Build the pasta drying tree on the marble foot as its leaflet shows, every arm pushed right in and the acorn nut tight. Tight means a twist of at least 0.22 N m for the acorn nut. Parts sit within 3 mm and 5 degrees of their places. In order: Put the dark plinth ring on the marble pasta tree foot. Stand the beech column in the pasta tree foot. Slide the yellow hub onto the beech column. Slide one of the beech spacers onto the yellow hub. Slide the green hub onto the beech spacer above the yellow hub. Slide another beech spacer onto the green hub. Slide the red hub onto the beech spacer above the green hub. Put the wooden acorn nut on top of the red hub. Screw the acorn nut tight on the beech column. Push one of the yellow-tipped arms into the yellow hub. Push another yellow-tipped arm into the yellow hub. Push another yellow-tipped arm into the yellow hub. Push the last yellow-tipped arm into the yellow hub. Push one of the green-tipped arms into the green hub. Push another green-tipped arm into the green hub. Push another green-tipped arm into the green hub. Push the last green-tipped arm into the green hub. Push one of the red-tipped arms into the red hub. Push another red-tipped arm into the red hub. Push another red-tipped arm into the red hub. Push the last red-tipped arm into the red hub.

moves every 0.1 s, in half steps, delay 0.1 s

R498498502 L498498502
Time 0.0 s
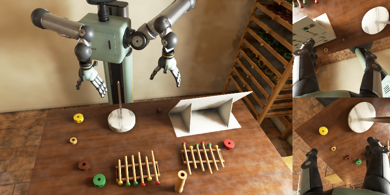C543 R429689466500600500597500475126t500425645i523574647m500574647r477574647e372613512 L528680479500600500403500525126t500576645i523426647m500426647r477426647e554601550

R498494502 L498494502
R498482502e502484500 L498482502e499484496
R499466504e502468498 L499466504e501466496
R499452504e502456500 L499452504e499456496
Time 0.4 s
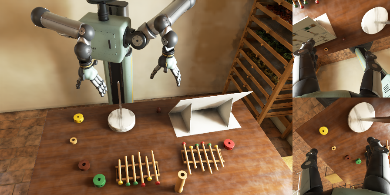C543 R429685466500600500597500475126t500425645i523574647m500574647r477574647e372609512 L528676479500600500403500525126t500576645i523426647m500426647r477426647e554597550

R497446505e507454503 L499444504e496452499
R498448502e507456503 L498446502e494454499
R498456502e504460499 L498456502e497458496
R498460502e504462497 L498460502e499460496
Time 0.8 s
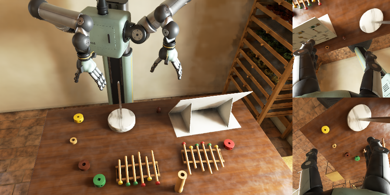C543 R429674466500600500597500475126t500425645i523574647m500574647r477574647e372599513 L528665479500600500403500525126t500576645i523426647m500426647r477426647e553587551

R498460502e504462497 L498460502e501460496
R498460502e504462497 L498460502e501460496
R499460504e502462498 L498460502e501460496
R499468504e501464496 L497466505e505464493
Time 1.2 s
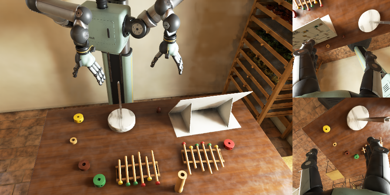C543 R429665466500600500597500475126t500425645i523574647m500574647r477574647e372590513 L528657479500600500403500525126t500576645i523426647m500426647r477426647e553578550

R498482502e501478496 L497482505e505478493
hold
hold
hold
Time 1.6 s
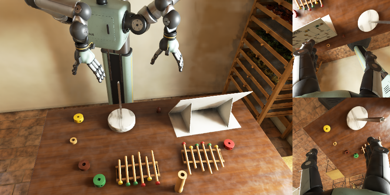C543 R429664466500600500597500475126t500425645i523574647m500574647r477574647e372588512 L528655479500600500403500525126t500576645i523426647m500426647r477426647e554576550

hold
R497498505
hold
L500498502
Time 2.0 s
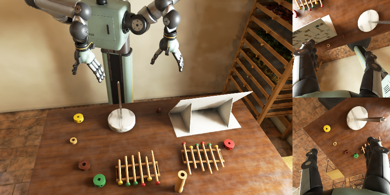C543 R429664466500600500597500475126t500425645i523574647m500574647r477574647e372588512 L528655479500600500403500525126t500576645i523426647m500426647r477426647e554576550

L500500502498498502500
L500502502497496505500
L503502504495496505500
L505504503495496507500
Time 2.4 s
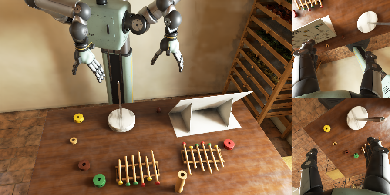C543 R429664466500600500597500475126t500425645i523574647m500574647r477574647e372588512 L529655479497600498403498523126t500576645i523426647m500426647r477426647e556578552

L503506504496494509500
L502508500494494509500
L500510500494494511500e528536507
L498512498494492513500e532544506
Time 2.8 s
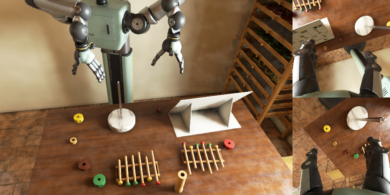C543 R429664466500600500597500475126t500425645i523574647m500574647r477574647e372588512 L529658478490599494402491519126t500576645i523426647m500426647r477426647e561584554

L495514497493492514500e532548506
L493516495493492514500e532550506
L489518494493494516500e533554502
L482518491493496518500e532558496
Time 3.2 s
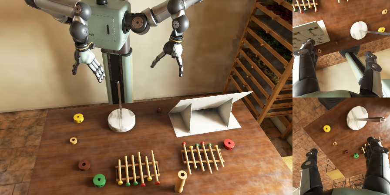C543 R429663466500600500597500475126t500425645i523574647m500574647r477574647e372588512 L528661477479597488403481514126t500576645i523426647m500426647r477426647e568595556

L475518487493496518500e529560492
L470518483493496518500e528566488
L462518483493498518500e524568479
L455514480491500518500e519568472
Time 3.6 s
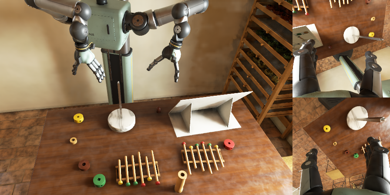C543 R429664466500600500597500475126t500425645i523574647m500574647r477574647e372588512 L522666473466593483406468513126t500576645i523426647m500426647r477426647e574609554

L449510477491502518500e516568466
L440508475491504518500e512568459
L434504474493506516500e506558450
L428498475493506514500e501552445
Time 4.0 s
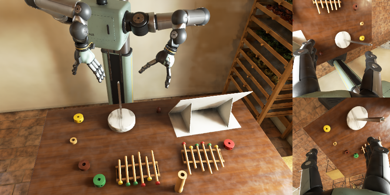C543 R429664466500600500597500475126t500425645i523574647m500574647r477574647e371588512 L509668467454586479411457517126t500576645i523426647m500426647r477426647e577623545

L424496476494506511500e498546439
L424494478496506511500e494538436
L425494480498506509500e487530433
L427494484499504506500e481520434
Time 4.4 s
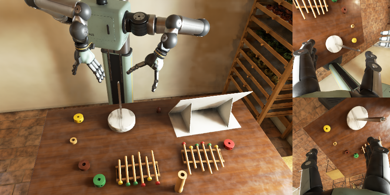C543 R429664466500600500597500475126t500425645i523574647m500574647r477574647e371588512 L493667461446582479416451523126t500576645i523426647m500426647r477426647e575631531

L431500489502500502500e479512435
Re504498499 L437506490506498499500e475500436
L445510490507494495500e470488441
L451510491508492490500e470480439
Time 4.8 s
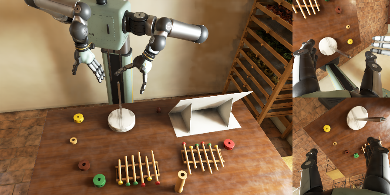C543 R429664466500600500597500475126t500425645i523574647m500574647r477574647e371587512 L480669458447583481415450520126t500576645i523426647m500426647r477426647e570632518

L460510494508490488500e467472445
L468512494507488486500e468468451
L476510492505486483500e467458456
L486508489502484481500e466452462
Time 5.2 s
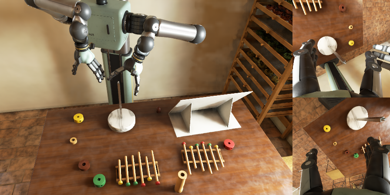C543 R429664466500600500597500475126t500425645i523574647m500574647r477574647e372587512 L473672456458589482409459509126t500576645i523426647m500426647r477426647e563625507

L493504487500482480500e467450468
L502502487498482478500e466446474
L509498486496482478500e468444482
L517494482494480479500e471446487
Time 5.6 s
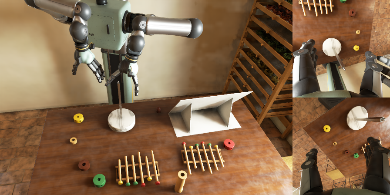C543 R429664466500600500597500475126t500425645i523574647m500574647r477574647e372587512 L474673452475594477404473497126t500576645i523426647m500426647r477426647e556613502

L523490481492478479500e472444493
L529486482490478482500e473448499
L533482481490478482500e474448503
L533480483490480482500e474448505
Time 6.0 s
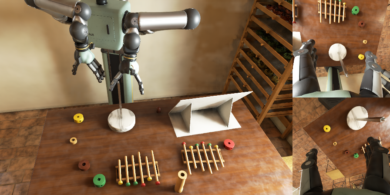C543 R429664466500600500597500475126t500425645i523574647m500574647r477574647e372587512 L481670447493595468403486482126t500576645i523426647m500426647r477426647e551602502

L535478483488480482500e477452509
L536478485489480484500e480456510
L537478489489482486500e482462512
L535476489489484488500e484466511
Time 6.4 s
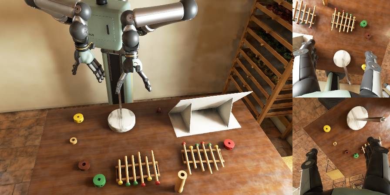C543 R429664466500600500597500475126t500425645i523574647m500574647r477574647e372587512 L489666443509592461405496469126t500576645i523426647m500426647r477426647e547592504

L531476492490484490500e486470511
L527478493490486492500e488474511
L524482495493490493500e487480509
L518486497495492495500e491484506
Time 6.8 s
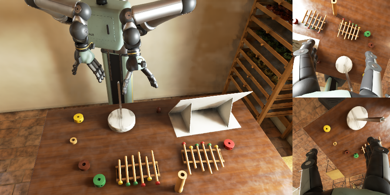C543 R429664466500600500597500475126t500425645i523574647m500574647r477574647e372587512 L496662441518588456408499460126t500576645i523426647m500426647r477426647e545586507

L512488500495494495500e491488504
L506492501497496496500e494492501
L502496502
hold
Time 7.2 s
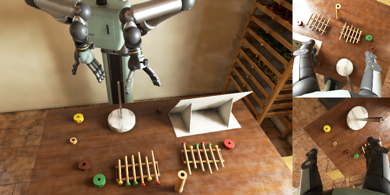C543 R429663466500600500597500475126t500425645i523574647m500574647r477574647e372587512 L498660440522587455410500457126t500576645i523426647m500426647r477426647e544585508

hold
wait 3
L497496507
L495494507
hold
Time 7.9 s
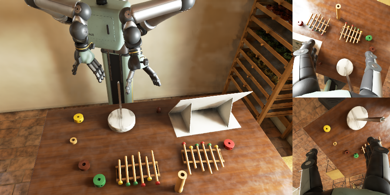C543 R429664466500600500597500475126t500425645i523574647m500574647r477574647e372587512 L498660441522587455410500457126t500576645i523426647m500426647r477426647e544584508

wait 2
Li500498499r500498499
Li500490495r500490495
Li500486493r500486493
Li500480489r500480489
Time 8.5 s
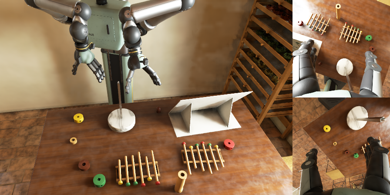C543 R429664466500600500597500475126t500425645i523574647m500574647r477574647e372587512 L498660441522587455410500457126t500576645i523419643m500426647r477419643e543584508

Li500485491r500485491
Li500487491r500487491
Li500490492r500490492
hold
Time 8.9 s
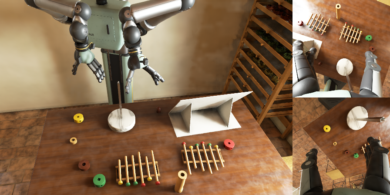C543 R429664466500600500597500475126t500425645i523574647m500574647r477574647e372587512 L498660441522587455410500457126t500576645i523401632m500426647r477401632e543584508

hold
R485498505498500500500 L493508493t500496500i500499499m500504500r500499499
R463496507496500501500e468486514 L483522475498500498500t500493500m500508500
R434496509492500502500e447468531 L471540455495502497500t500490500m500510500
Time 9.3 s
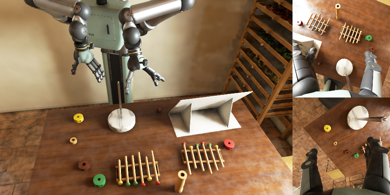C543 R426663466499600499597500475126t500425645i523574647m500574647r477574647e368586514 L497662438522587455410500457124t500572645i523398629m500430647r477398629e541584506

R408496510488500502500e432454550 L460556441493502495500t500489500m500510500
R392494513486500503500e425448566 L450568434491504494500t500490500m500510500
R387492516484500503500e419458567 L446574431489504494500t500492500m500511500
R387490518480500504500e412478562 L443578436489504494500t500494500m500511500
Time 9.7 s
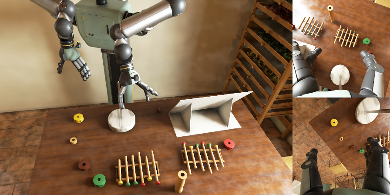C543 R404662468497599489597500475126t500425645i523574647m500574647r477574647e352576527 L487676424525583450409502459100t500561646i523398629m500443647r477398629e527587492

R385492518481500506500e410494559 L439580441489504494500t500494500m500509500
R383494519481500506500e410502560 L432580446486506493500t500494499m500504500e416560433
R387494516479500506500e415508564 L429578451486506493500t500493499m500503500e414570437
R389494516479500506500e417516567 L426582455486504493500t500501500m500505500
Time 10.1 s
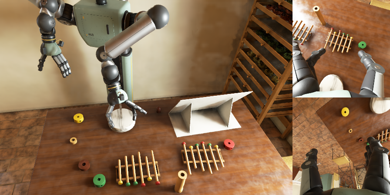C543 R380661471494596473597500475126t500425645i523574647m500574647r477574647e332576541 L473694411527577443408504461086t500554645i523398629m500450647r477398629e509598479

R387494514481500506500e422524568 L423580460486506493500t500491500i500504503m500522498r500504503
R387494514481500506500e420534569 L420580467486506491500t500501500i500499500m500501500r500499500e407588461
R389494516481500506500e419546567 L419580473486504491500t500497500i500499499m500495500r500499499e405596472
R393496515483502505500e428552567 L417584482488504492500t500497499m500490500
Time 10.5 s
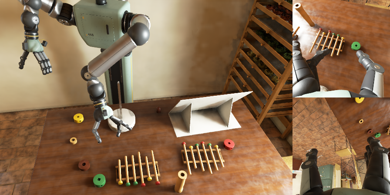C543 R355660473490591459597499476126t500425645i523574647m500574647r477574647e314583557 L456712403530570435407507464077t500552645i523398630m500457647r477398630e488615471

R399496514487502505500e441550565 L412580487488506492500t500498500m500495500
R417494512491500504500e455542554 L411578491488504492500m500498500e402604507
R439494510493500504500e469532539 L409578495489504494500e406614519
R464496505 L414578500489504494500e412616530
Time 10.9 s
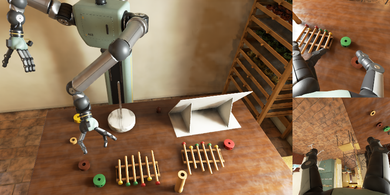C543 R336659475489587452597499476126t500425645i523574647m500574647r477574647e303593570 L436729400532563429407510466080t500550645i523398629m500453647r477398629e466636472

L418570506491504494500e418610541
L433556509493502495500e431594544
L449542508493502497500e447572541
L471524506e467546529
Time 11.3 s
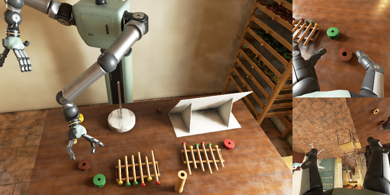C543 R334660475488587452597500476126t500425645i523574647m500574647r477574647e302594571 L421742401534558426406512467080t500550645i523398629m500452647r477398629e451656480

hold
hold
hold
R502498502
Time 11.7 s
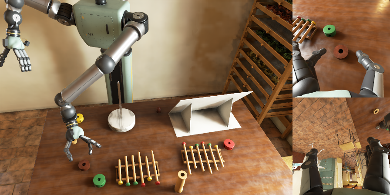C543 R334659476488587452597500475126t500425645i523574647m500574647r477574647e303593571 L420743401533557425406511467080t500550645i523398629m500452647r477398629e450658482

hold
hold
Le500508502
hold
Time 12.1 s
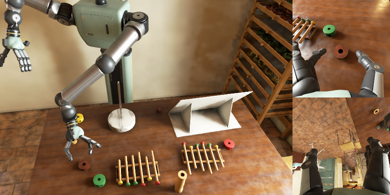C543 R334659476488587452597500475126t500425645i523574647m500574647r477574647e302594571 L419743401533557425406511467080t500550645i523398629m500452647r477398629e450658481

hold
hold
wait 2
R505496503 L506498501
L508498500
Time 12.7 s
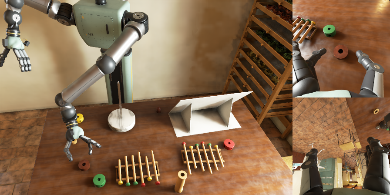C543 R334659476488587452597500475126t500425645i523574647m500574647r477574647e302593571 L420743401533557425406511467080t500550645i523398629m500452647r477398629e451658481

R505496503
hold
hold
L509514492t500499500m500501500
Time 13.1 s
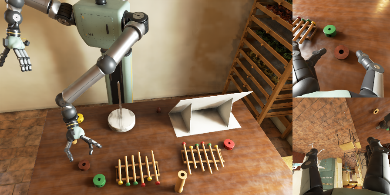C543 R334659476488587452597500475126t500425645i523574647m500574647r477574647e302593571 L420743401533557425406511467080t500550645i523398629m500452647r477398629e451658481

L515532483t500496500m500504500e496536513
L517540482i500501501m500506500r500501501e499542515
L514536487t500486499i500504504m500520498r500504504e497536515
L509534492t500499500i500499500m500501500r500499500e493536518
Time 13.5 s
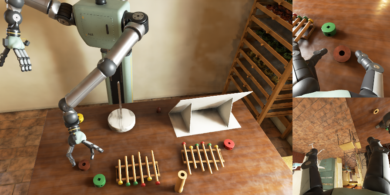C543 R335659476488587452597500475126t500425645i523574647m500574647r477574647e303593571 L423751397534557425406512467068t500546645i523398630m500460647r477398630e451665483

L504530497t500498500i500499500m500503500r500499500e494536520
L502518502t500503500m500491501e494524513
Li500499499m500495500r500499499e497510507
hold
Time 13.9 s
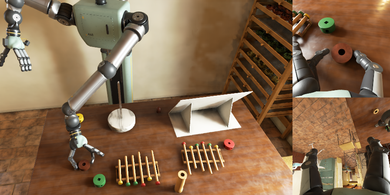C543 R334659476488587452597500475126t500425645i523574647m500574647r477574647e302594571 L423755396533557425406511467067t500543645i523398630m500458647r477398630e451669486

Lt500502500
Lt500499500m500502500
Lt500496500m500505500
hold
Lt500495500m500505500
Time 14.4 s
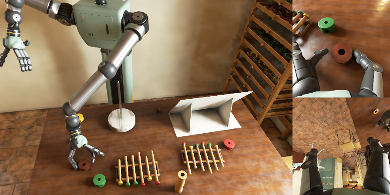C543 R334659476488587452597500475126t500425645i523574647m500574647r477574647e302593571 L423755396533557425406511467066t500543645i523397629m500459647r477397629e451669486

Lt500495500m500505500
Lt500495500m500505500
Lt500495500m500505500
Lt500495500m500505500
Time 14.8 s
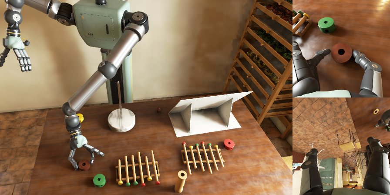C543 R334659476488587452597500475126t500425645i523574647m500574647r477574647e302593571 L423755396533557425406511467056t500539645i523397629m500465647r477397629e451669485

Lt500495500m500505500
Lt500499500m500501500
Lt500489498i500503502m500517496r500503502
Lt500478494i500506505m500533489r500506505
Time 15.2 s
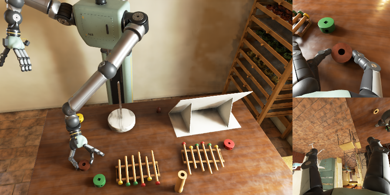C543 R334659476488587452597500475126t500425645i523574647m500574647r477574647e303593571 L423755396533557425406511467052t500537645i523397629m500467647r477397629e451669485

Lt500470490i500506505m500543481r500506505
Li500506505m500541482r500506505
Lt500470490i500506505m500543481r500506505
Li500507505r500507505
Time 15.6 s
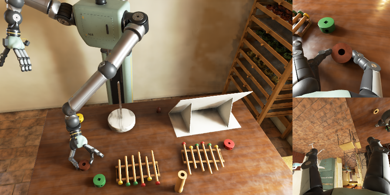C543 R334659476488587452597500475126t500425645i523574647m500574647r477574647e302593571 L423755396533557425406511467047t500534644i523404635m500469646r477404635e451669486

L504494501i500507504r500507504
L505482503i500507504r500507504
L505466503i500507504r500507504
L502454502i500507504r500507504
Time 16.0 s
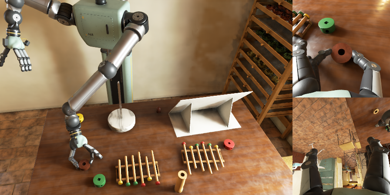C543 R334659476488587452597500475126t500425645i523574647m500574647r477574647e302593571 L423753396533557425406511467047t500534644i523412640m500469646r477412640e453666483

L502450502i500507504r500507504
L502454502i500506503r500506503
L502464502
L502478502
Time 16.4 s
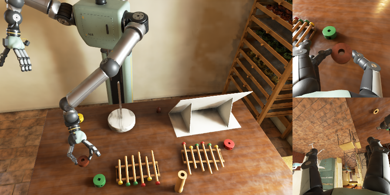C543 R334659476488587452597500475126t500425645i523574647m500574647r477574647e302593571 L423744396533557425406511467047t500534644i523420644m500469646r477420644e456660479

hold
hold
hold
L493480505502504500500
L482456510502510500500
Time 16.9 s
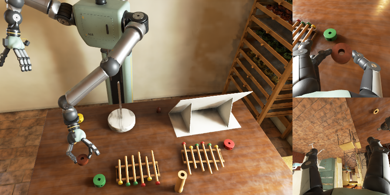C543 R334659476488587452597500475126t500425645i523574647m500574647r477574647e302593571 L423742397533557425406512467047t500534644i523421645m500469646r477421645e456658479

L468432514502516502500
L457422519504522501500
L449412520504526501500
L445408523504532501500
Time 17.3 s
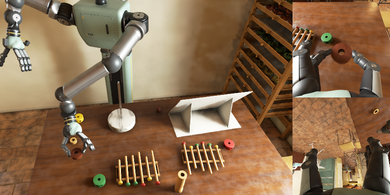C543 R334659476488587452597500475126t500425645i523574647m500574647r477574647e302593571 L414728399522559423402512481047t500534644i523421645m500469646r477421645e461646474

L441406524504536501500
L441408524504536501500
L441410522502536502500
L439410522500538502500
